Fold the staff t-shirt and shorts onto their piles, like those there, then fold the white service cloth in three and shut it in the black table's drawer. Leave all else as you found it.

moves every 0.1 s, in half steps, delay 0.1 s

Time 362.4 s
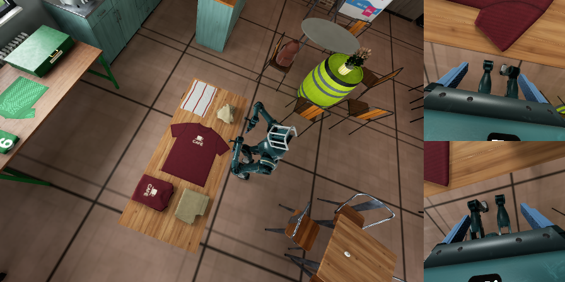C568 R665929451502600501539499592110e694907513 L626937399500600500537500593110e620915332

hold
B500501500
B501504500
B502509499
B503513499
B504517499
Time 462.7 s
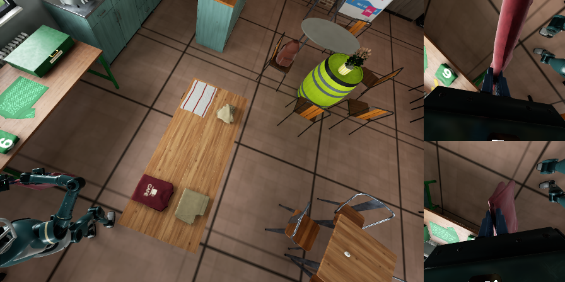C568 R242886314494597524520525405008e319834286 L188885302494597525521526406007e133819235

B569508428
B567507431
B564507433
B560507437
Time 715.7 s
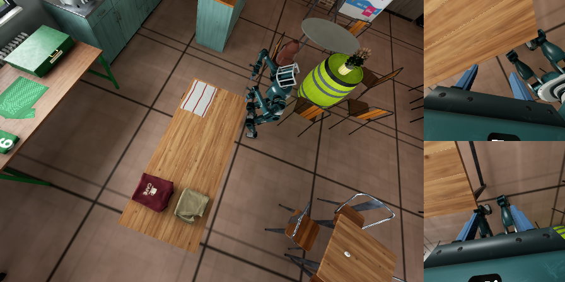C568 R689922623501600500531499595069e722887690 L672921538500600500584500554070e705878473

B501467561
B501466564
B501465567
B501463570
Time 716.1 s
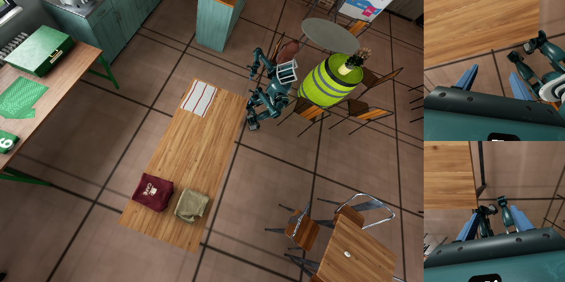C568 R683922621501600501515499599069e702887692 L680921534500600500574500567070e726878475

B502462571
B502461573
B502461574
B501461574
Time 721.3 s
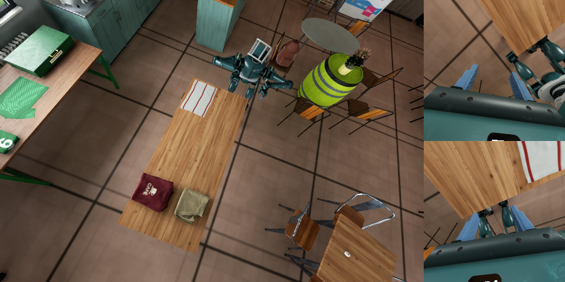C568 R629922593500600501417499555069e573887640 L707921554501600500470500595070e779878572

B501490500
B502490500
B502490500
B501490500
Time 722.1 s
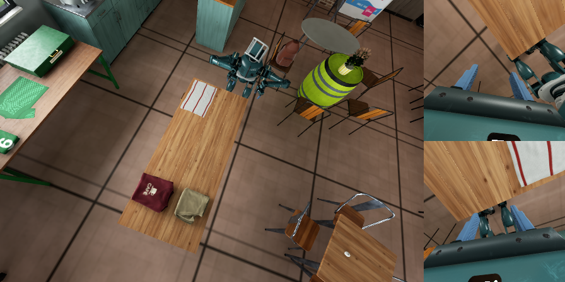C568 R620922595500600501417499555069e564887642 L698921557501600500470500595070e771878574

B501490500
B501491500
B501491500
B501491500
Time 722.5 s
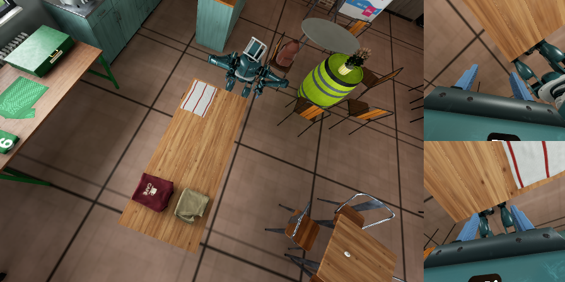C568 R616922596500600501417499555069e560887643 L694921557501600500470500595070e766878575

B501492500
B501493500
B501493500
B501494500
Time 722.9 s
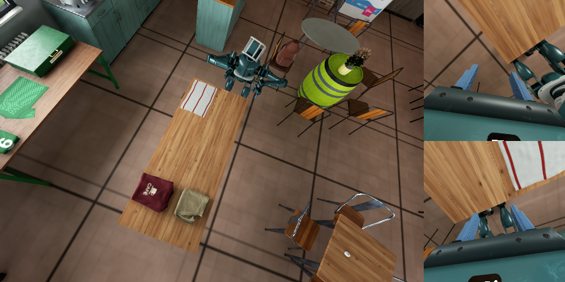C568 R612922597500600501417499555069e556887644 L691921558501600500470500595070e763878576

B501495500
B501496500
B501496500
hold
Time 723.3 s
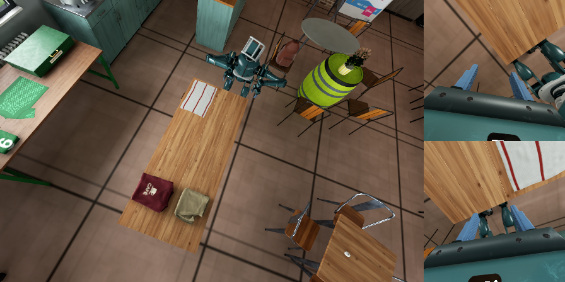C568 R610922597500600501417499555069e554887645 L688921559501600500470500595070e761878576

B500498500
hold
hold
hold
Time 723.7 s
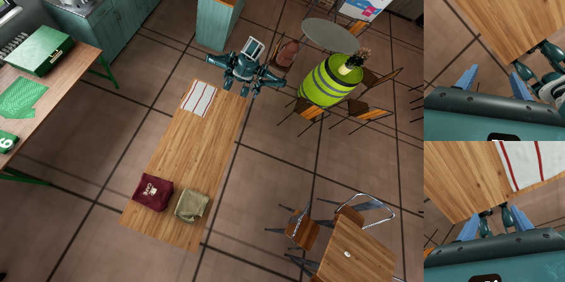C568 R609922598500600501417499555069e553887645 L688921559501600500470500595070e760878576

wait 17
B500498500
B500494500
B500490500
B500487500
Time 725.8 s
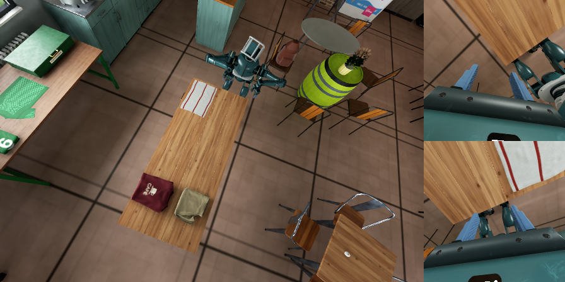C568 R609922598500600501417499555069e552887645 L687921559500600500470500595070e759878577

B499484500
B499481500
B499478500
B500475500
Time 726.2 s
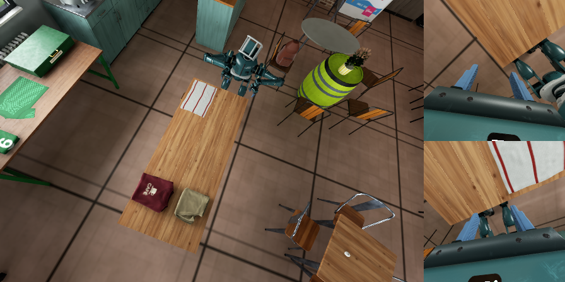C568 R602922601500600501417499555069e546887648 L681921562500600500470500595070e752878579

B500472500
B499470500
B499468500
B499466500
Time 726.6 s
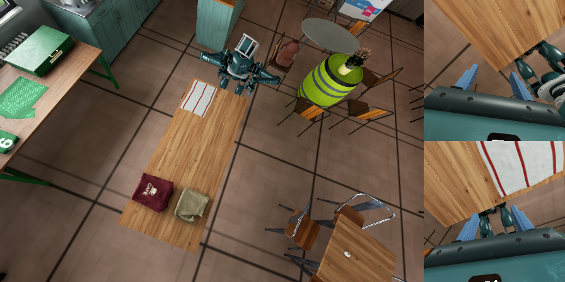C568 R591922605500600501417499555069e535887652 L669921566501600500470500595070e741878584

B499465500
B499464500
B499462500
B499461500
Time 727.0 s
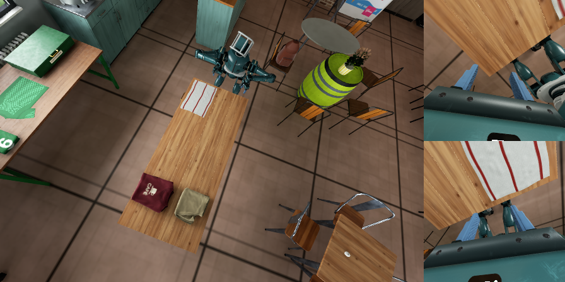C568 R577922611500600501417499555069e521887658 L655921572501600500470500595070e727878590

B499461500
B499461501
B499461501
B499462500
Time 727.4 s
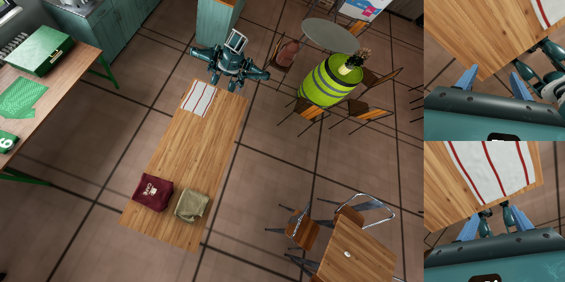C568 R562922617500600501417499555069e505887665 L640921579501600500470500595070e712878596

B499463500
B499464500
B499465500
B499466500
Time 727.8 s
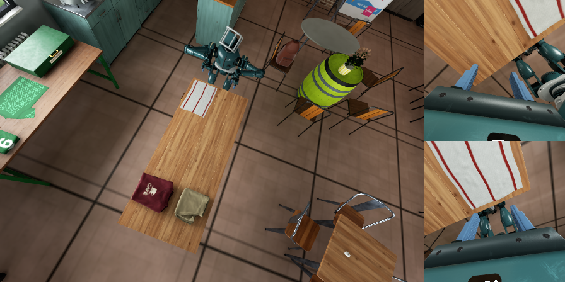C568 R548922623500600501417499555069e490887671 L626921584501600500470500595070e697878602

B499468500
B499471500
B500473500
B500476500
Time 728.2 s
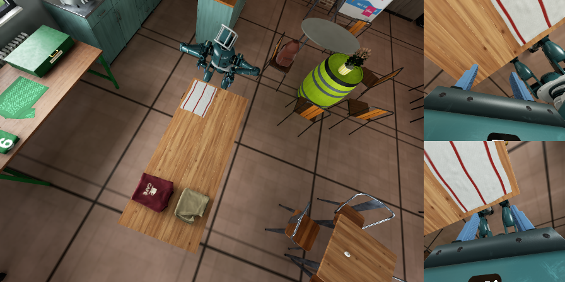C568 R533922629500600501417499555069e477887676 L612921590501600500470500595070e684878608

B499479500
B499482500
B500484500
B500488500
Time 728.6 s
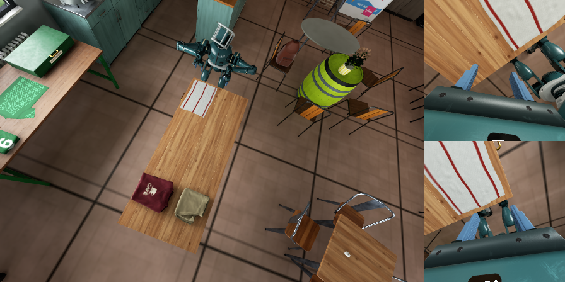C568 R525922633500600501417499555069e468887680 L603921594501600500470500595070e675878611

B500492500
B500495500
hold
hold
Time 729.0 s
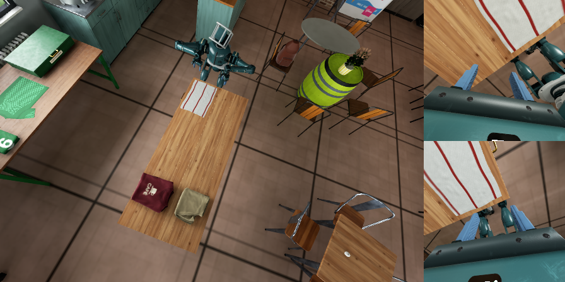C568 R521922634500600501417499555069e464887681 L599921595501600500470500595070e671878613

hold
R499504494500506500500 L497504498500504500500
R494508487500514500500 L489508495500508500503
R492516479500524500500 L482514491500510500500
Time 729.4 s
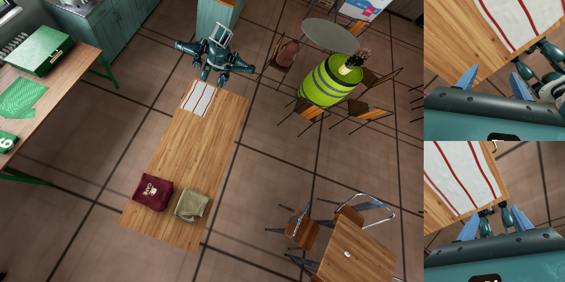C568 R521922634500600501417499556069e464887681 L599921595501600500471500596070e671878613

R491520473500530500500 L477520488500514500495
R491526473500532500500 L474526488500516500500
R491528473500532500500 L476528489500516500500
R491532473500532500500 L476532489500514500500
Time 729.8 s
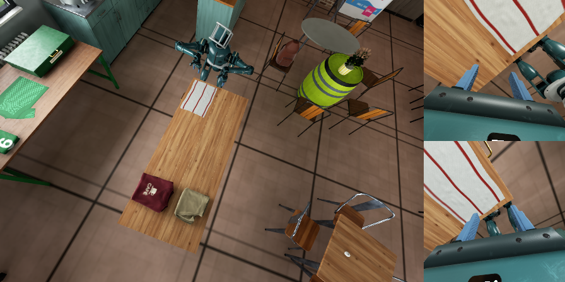C568 R519926628500600501431499572069e465888679 L594925593501600500480500598068e667880610

R491534473500532500503 L477534488500514500500
R492536476500532500500 L478538490500516500500
R492538476500532500496 L478538490499516502503
R492540476500532500500 L478540490499516502500e483512489
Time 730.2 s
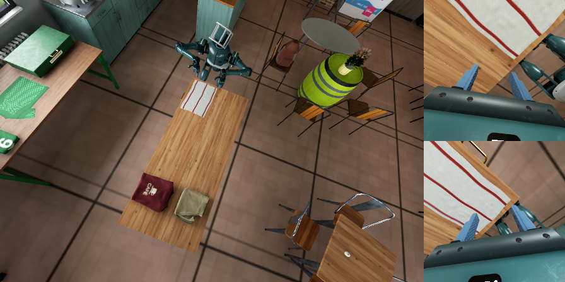C568 R517933622500600502450499587072e465891677 L589933591501600500492500600068e662883607

R492542479498532499500 L478542490500516500495e481514488
R492544479498532499500 L479546492500514500500e480516487
R492546479500532500500 L479548492500514500494e481518488
R493548477500532500500e505512489 L480548490499516502500e481520488
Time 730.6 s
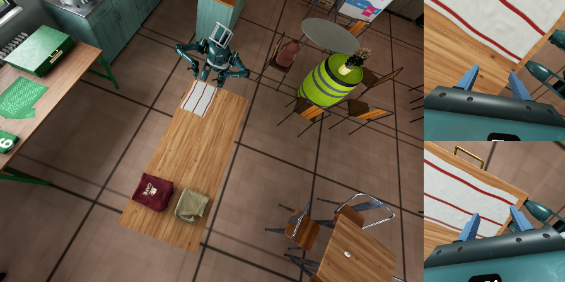C568 R515943617501600501473499596066e465895675 L584942589501600500504500600066e658886604

R494550480500532500500 L480548490500516500500e481522488
R493548481499532502503 L479550492500516500500e479522489
R495550482500532500500 L478552493500516500500e479524489
R496554481500532500495 L478554493500514500500e479526489
